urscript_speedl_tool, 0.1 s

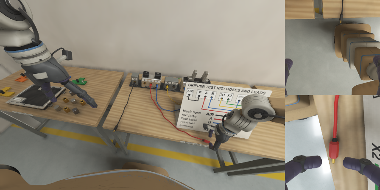R 379 569 179, 0 100 0, 39 0 92, 29, tips 0 -23 130, 0 23 130. L -233 246 200, 0 100 0, 99 0 -15, 126, tips 0 75 146, 0 -74 147. Base. Camera 1453, 0 73 68, 100 0 0

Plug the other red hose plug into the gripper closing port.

speedl(in_tool([0.004, 0.003, 0.037, 0.00, 0.00, 0.00]), a=5) # right
rq_move(196) # right
set_thumb([0.000, 0.000, 0.000]) # right
set_index([0.000, 0.000, 0.000]) # right
speedl(in_tool([0.000, 0.000, 0.000, 0.00, 0.00, 0.00]), a=5) # left
rq_move(0) # left
set_thumb([0.000, 0.000, 0.000]) # left
set_index([0.000, 0.000, 0.000]) # left
set_base([0.000, 0.000, 0.00])
